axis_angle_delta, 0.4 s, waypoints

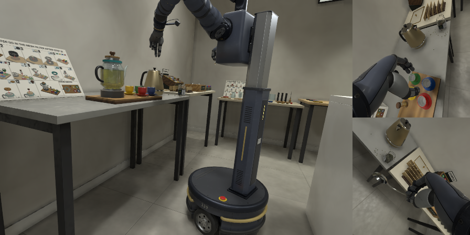R 398 -338 1127, 2 -20 -98, 85 52 -8, 0, tips 14 42 124, 23 52 125, 6 54 125, -10 43 56, -22 42 51. L 381 345 1080, 0 0 -100, -86 51 0, 46, tips 15 -16 124, 24 -77 125, 6 -78 126, -10 -40 66, -22 -39 60. Base. Camera -559 1161 931, 67 -72 -19, -72 -69 7

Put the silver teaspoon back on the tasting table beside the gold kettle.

right position: 0.1 0.0 -4.5; thumb: 0.2 1.5 -0.5; index: -0.2 -0.9 -0.4; middle: -0.1 -0.6 -0.3; ring: 0.0 0.0 0.0; little: 0.0 0.0 0.0
left position: 0.1 0.0 -4.6; gripper: 4.6; thumb: 0.1 0.0 0.0; index: 0.0 0.0 0.0; ring: 0.0 0.0 0.0; little: 0.1 0.0 0.0
